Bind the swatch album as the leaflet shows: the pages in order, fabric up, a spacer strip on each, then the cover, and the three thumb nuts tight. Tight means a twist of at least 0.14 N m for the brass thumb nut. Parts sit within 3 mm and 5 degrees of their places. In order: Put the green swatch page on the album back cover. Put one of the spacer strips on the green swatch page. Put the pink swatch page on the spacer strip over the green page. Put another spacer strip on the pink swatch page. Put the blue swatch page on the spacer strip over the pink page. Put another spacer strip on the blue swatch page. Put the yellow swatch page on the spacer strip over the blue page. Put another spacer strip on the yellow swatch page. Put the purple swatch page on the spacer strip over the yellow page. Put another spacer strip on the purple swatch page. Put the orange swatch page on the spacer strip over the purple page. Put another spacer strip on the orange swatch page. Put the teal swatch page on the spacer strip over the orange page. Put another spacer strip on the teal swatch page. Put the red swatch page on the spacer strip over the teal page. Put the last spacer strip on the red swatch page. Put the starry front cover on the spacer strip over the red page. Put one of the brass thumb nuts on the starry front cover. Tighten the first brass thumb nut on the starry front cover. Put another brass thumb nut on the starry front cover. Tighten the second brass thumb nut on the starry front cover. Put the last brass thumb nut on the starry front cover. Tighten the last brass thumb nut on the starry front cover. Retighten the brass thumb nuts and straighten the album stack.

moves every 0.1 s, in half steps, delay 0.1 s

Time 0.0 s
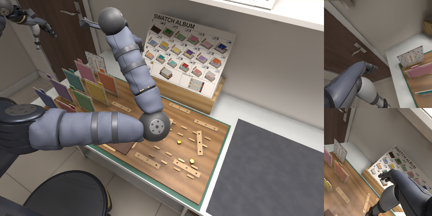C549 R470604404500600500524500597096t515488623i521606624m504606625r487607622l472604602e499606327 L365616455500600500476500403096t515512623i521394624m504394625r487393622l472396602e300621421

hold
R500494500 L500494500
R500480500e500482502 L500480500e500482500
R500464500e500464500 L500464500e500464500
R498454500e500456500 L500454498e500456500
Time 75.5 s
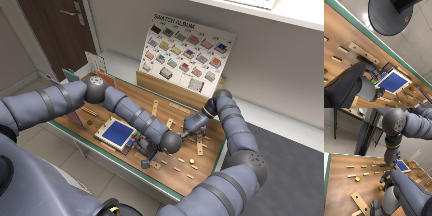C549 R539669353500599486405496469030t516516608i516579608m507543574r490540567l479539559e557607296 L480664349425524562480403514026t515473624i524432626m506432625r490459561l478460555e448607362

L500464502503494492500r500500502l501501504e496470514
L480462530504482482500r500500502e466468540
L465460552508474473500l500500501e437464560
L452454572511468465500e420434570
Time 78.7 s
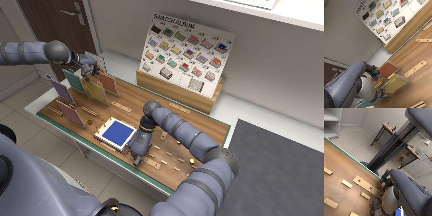C549 R487679337500600500452500412029t516516607i516578608m507543574r490540567l479539559e545618303 L425634412486598511452503412026t515473624i523432625m506433626r490459566l479461559e341582364

R500518500t500504500i500495500
Ri500495500
R500504500t500503500i500495500
R500502500i501495500
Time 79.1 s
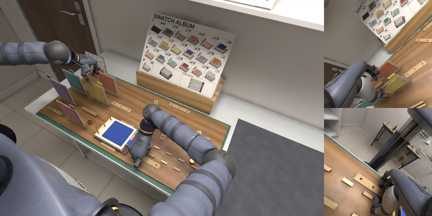C549 R487683337500600500452500412021t516521607i517571608m507543574r490540567l479539559e544620303 L425634412486598511452503412026t515473624i523432625m506433626r490459566l479461559e341582364

Rt501503500i501495500
Rt501503500i501495500
Rt501504500i501495500
Rt500504499i500495500
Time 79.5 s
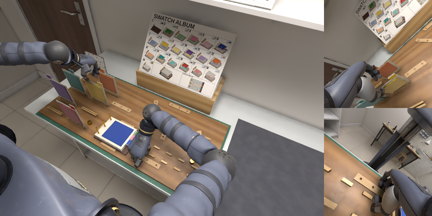C549 R486683337500600500452500412015t517525607i518565608m507543574r490540567l479539559e544620303 L425634412486598511452503412026t515473624i523432625m506433626r490459566l479461559e341582364

Ri500495500
Rt500504500i500495500
Rt500500499i500499500
Rt501503498i501497498m500500498r500501498l500500499
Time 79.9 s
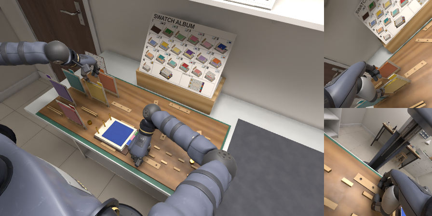C549 R486683337500600500452500412009t517528607i518561608m507543574r490540567l479539559e544620303 L425634412486598511452503412026t515473624i523432625m506433626r490459566l479461559e341582364

Rm500500497r500500497l500500497
R500500500t501505499i501495498m500500497r500500497
R500496498i501493498m500500497r500500497l501501498
R498488500500502500500t500505498i501493497m500500497r500500497l501501498
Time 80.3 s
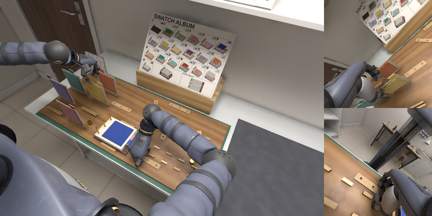C549 R487683337500600500452500412009t518529607i518562608m507544571r490540564l478539557e544620303 L425634412486598511452503412026t515473624i523432625m506433626r490459566l479461559e341582364

R498480502500506500500i501492496m500500497r500500497l501501498
R493474507500516500500t499506497i501492496m500500497r500500497l500500498
R484468516500530502500
R472462525500542502500t500506496i502491496m500500497r500501497l500500498e508490501
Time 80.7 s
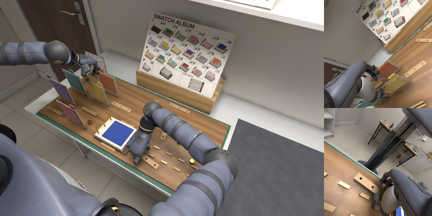C549 R485678338500600500445500417008t518529608i518561608m507544568r490540560l479540554e545619302 L425634412486598511452503412026t515473624i523432625m506433626r490459566l479461559e341582364

R466456530498550500500
R464454531496552499500m500500497r500501498l500501498
R462456531496552499500
R461460533496552499500m500501498r500501499l500501499
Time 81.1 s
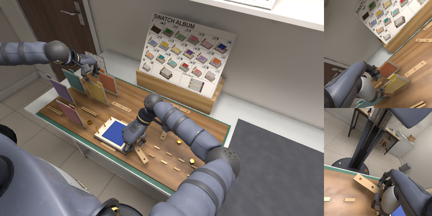C549 R478669344500600498418499442008t518529607i519561609m507544564r490541557l478541552e546617303 L425634412486598511452503412026t515473624i523432625m506433626r490459566l479461559e341582364

R457464537496552497500
R452472544494552497500e485488518
R445478551494552499500t499506496r500501499e476488525
R435486560496552499500e465492532
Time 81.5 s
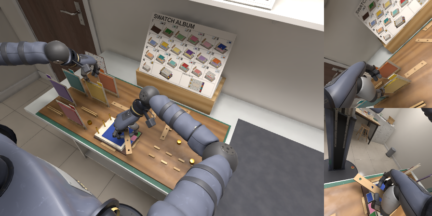C549 R468662353500600494402499478009t518529607i519561609m507545563r490542557l478542551e544615306 L425634412486598511452503412026t515473624i523432625m506433626r490459566l479461559e341582364

R428492567498552498500
R426498573498552498500
R425502577502552498500
R434506568504550499500
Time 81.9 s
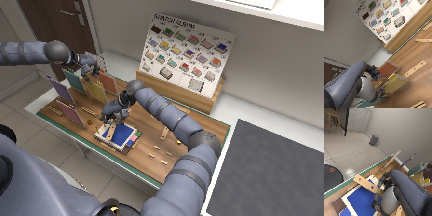C549 R452660367499600491401500517009t517530607i519562609m507545563r490543556l478542551e534613314 L425634412486598511452503412026t515473624i523432625m506433626r490459566l479461559e341582364

R448506554504544501500
R467506536502534500500e476492515
R483506518502522500500
R495506507502512498500
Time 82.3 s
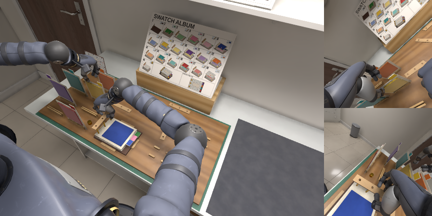C549 R442661378497600493411500545009t517530607i519562609m507545563r490543556l478542551e525612319 L425634412486598511452503412026t515473624i523432625m506433626r490459566l479461559e341582364

R500506500
R500506500
R500508500
R500506498
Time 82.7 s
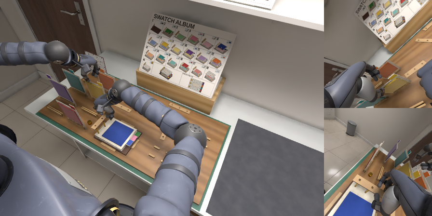C549 R442663378497600494412500548009t517530607i519562609m507545563r490543556l478542551e525612319 L425634412486598511452503412026t515473624i523432625m506433626r490459566l479461559e341582364

R500504498
hold
hold
hold
R502506502496500501500 L504514499
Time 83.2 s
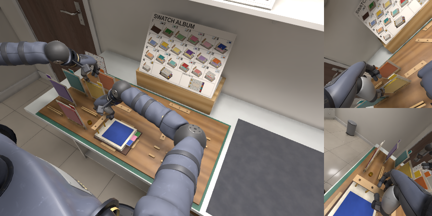C549 R442663378497600494412500548009t517530607i519562609m507545563r490543556l478542551e525613319 L425634412486598511452503412026t515473624i523432625m506433626r490459566l479461559e341582364

R502510502492500501500 L506530497502502500500
R502510502 L506546499
R502508502498500500500 L504554501
R500506500 L502548500
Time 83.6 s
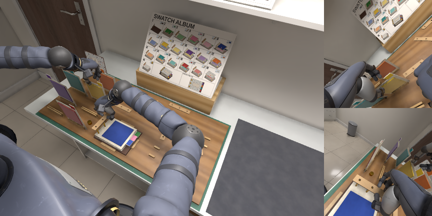C549 R442665378497599490412502548009t517530607i519562609m507545563r490543556l478542551e523613319 L426640412486598512451504413026t515473624i523432625m506433626r490459566l479461559e342583365

R500506500 L502532500
R500506498 L500516500
R500508498
R500508500
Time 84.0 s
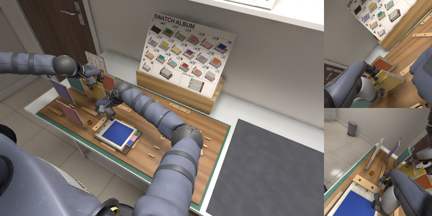C549 R442667378497599490412502548009t517530607i519562609m507545563r490543556l478542551e523614319 L426648412486598512451504413026t515473624i523432625m506433626r490459566l479461559e343586365

R500508500
hold
hold
R500500500
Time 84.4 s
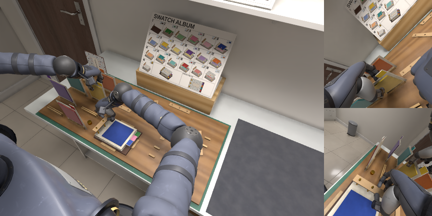C549 R442668378497599490412502548009t517530607i519562609m507545563r490543556l478542551e523615319 L426648412486598512451504413026t515473624i523432625m506433626r490459566l479461559e343586365

hold
R500502500t500507496i501490494 Lt500496500i500503500m500505499
R500508500t501509495i502488493 Lt500495500i500504500
R500516500 Lm500505500
R500520500 Lt500496500i500504500m500504500
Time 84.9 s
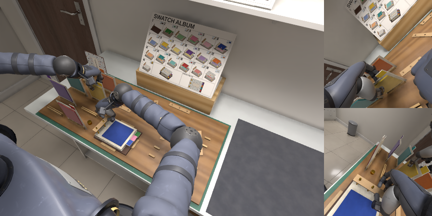C549 R442669379497599490412502548009t518529607i519562609m507545563r490543556l478542551e522615319 L426648412486598512451504413018t515470624i523436625m506437625r490459566l479461559e343586365

R500518498 Lt500496500i500504500m500504500
R500510498 Lt500496500i500504500m500505500
Lt500496500i500504500m500504500
Lt500496500i500504500m500505500
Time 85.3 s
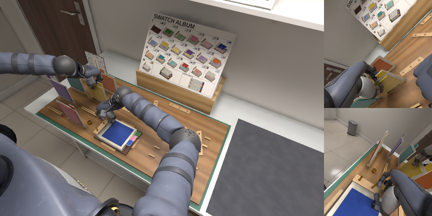C549 R442672378497599490412502548009t518529607i519561609m507545563r490543556l478542551e522617318 L426648412486598512451504413009t515465624i523440625m506442625r490459566l479461559e343586365

Lt499496500i500504500m500505500
Lt499496500i500504500m501500500
Rt500507497i501491495 Lt500501500i500504500m500499499
Rt500502499i500497499 Lt500498499i500501500m500502499
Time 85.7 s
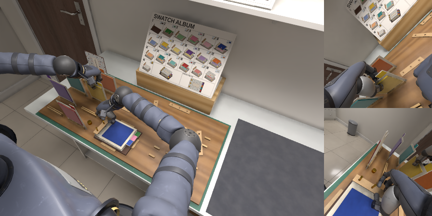C549 R442672378497599490412502548009t518529607i519561609m507545563r490543556l478542551e522617318 L426647412486598512451504413004t515463625i524444626m507444626r490459566l479461559e343586365

Rt500499500i500501500 Lt501491497i499503499m499507498r500500499l500500499
Rt500497500i500502500 Lt501484494i499506497m499509496r500500497l501500497
Rt500496500i500504500 Lt502480492i498508496m499510495
Rt499494500i499508500m500499504r500498502l500499501 Lr500500497l501499497
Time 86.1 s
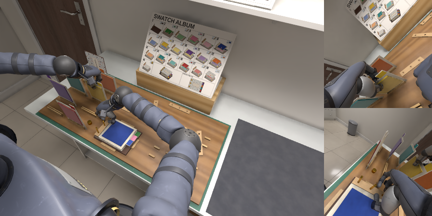C549 R442672378497599490412502548011t518528608i519563609m507545563r490543556l478542551e522617318 L426648412486598512451504413001t515461624i524445625m506445625r490459564l479461558e343586365

Rt499497499i498506499m500500506r500499504l500500503 Lt502482493i498508497r500500497l500500497
R500500500m500500506l500499504 Ll500500498
Rm500500506r500499506l501497504 Lr499500497l500500498
R498496500m499499505l501498505
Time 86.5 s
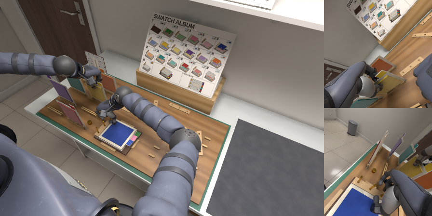C549 R442672378497599490412502548018t517524607i517569608m507544569r490541560l478541555e522617318 L426648412486598512451504413001t515461624i523445625m506445625r491460561l479461554e343586365

R498488500r500499505 Lm500510495r500499497l500499498
R500476500m500500502
R502464500l500500501
R508460501500502500500 Lr500499498l500499499
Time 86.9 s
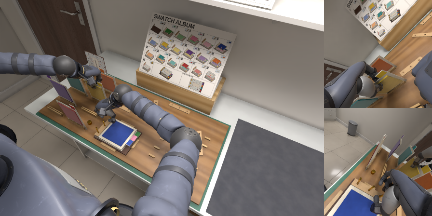C549 R442669379497599490412502548018t517524607i517569608m506543574r490540566l479539559e522616319 L426648412486598512451504413001t515461624i523445625m507445625r490459558l479460552e343586365

R516462502498504502500 L500496498
R543464510498514502500e535476495 L502482498
R572470518498524502500 L504466499500502500500t501482493r499499499l500499499
R600480525499532504500 L509458493501506506500e505482507
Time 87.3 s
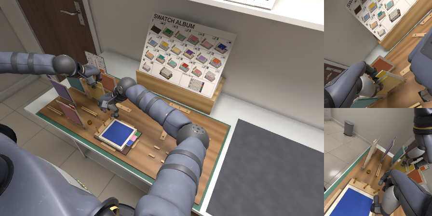C549 R448661380495599489416502554018t517524607i517569608m506544574r490540566l478539559e527612318 L426646412486598512451504413001t516461624i523445625m507445625r490458556l478459551e343585365

R618490526499536504500 L515468482500510516500e518482517
R624504523500536502500 L530474474499520526500
R621516518500534502500 L541480467495528536500
R615522513500530502500 L546484460492530541500e578476547
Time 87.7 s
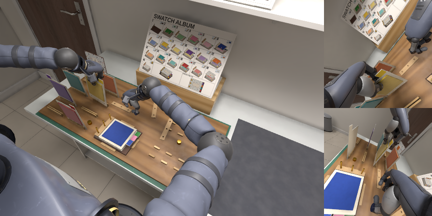C549 R473660386490599491433500574018t517524607i517569608m506544574r490540566l478539559e541610311 L430639408474596513442496419001t515461624i523445625m507445625r490457556l478458551e347582369

R616522511500526502500 L546486458490530543500e585472546
R616522509500522502500 L544492457490530545500e593470541
R614520507500522500500 L544498457488530545500
R616518505500522500500 L542504459488530543500
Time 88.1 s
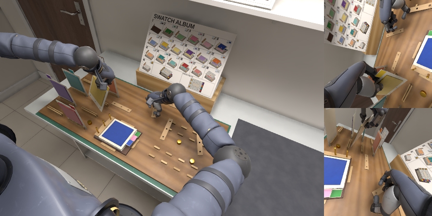C549 R498665389487599493448500586018t517524607i517569608m506544574r490540566l478539559e550612301 L439636399448584516431469435001t515461624i523445625m507445625r490457556l478458551e365576378

R620514506502520502500e529496466 L540508457486528543500
R618512508502520502500 L538514455486528545500
R614508509500520500500 L541518451486528545500
R602506508500516500500 L537524448486528543500
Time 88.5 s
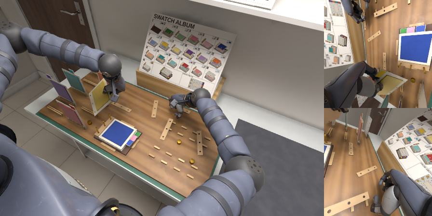C549 R526668391485599496464499593018t517524607i517569608m506544574r490540566l478539559e557612293 L448638389425562523435437458001t515461624i523445625m507445625r490457556l478458551e392574384

R586504505500514500500 L535526446486528543500
R558506504500510500500 L533530446486528543500e609494486
R534504505500506500500 L534532444486528543500e614494477
R516502502 L532534442488530541500e609502470
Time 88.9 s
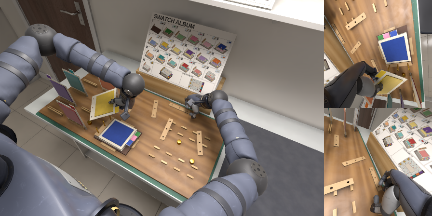C549 R540669392484599497471498596018t517524607i517569608m506544574r490540566l478539559e558612292 L454643379415541533450417476001t515461624i523445625m507445625r490457556l478458551e410574383

L531540437487530541500e603524465
L529544435488530541500
L529544435488532541500
L528540441489530535500e570568457
